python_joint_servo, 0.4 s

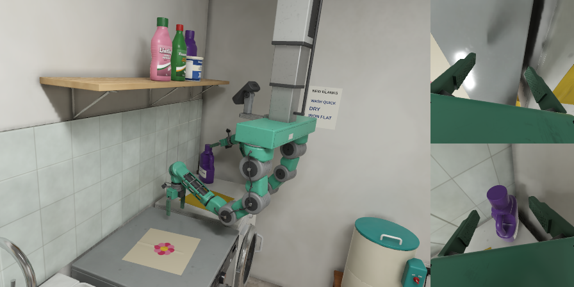R joints 9 10 13 116 153 90 153, 607 -338 302, 89 -15 -44, -17 -99 1, 104. L joints 2 -9 43 81 113 156 111, 455 250 54, 0 0 -100, 0 -100 0, 104. Torso joints 305. Base. Camera -526 1345 841, 55 -80 -25, -81 -58 8
right.servo_j([0.163, 0.175, 0.234, 2.031, 2.667, 1.578, 2.675])
right.gripper.move(0.104)
left.servo_j([0.031, -0.149, 0.756, 1.413, 1.974, 2.722, 1.942])
left.gripper.move(0.104)
torso.move(0.305)
base.move(0.000, 0.000, 0.000)

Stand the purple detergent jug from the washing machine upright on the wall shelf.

right.servo_j([0.155, 0.196, 0.208, 1.984, 2.690, 1.501, 2.714])
right.gripper.move(0.095)
left.servo_j([0.032, -0.147, 0.753, 1.413, 1.976, 2.719, 1.944])
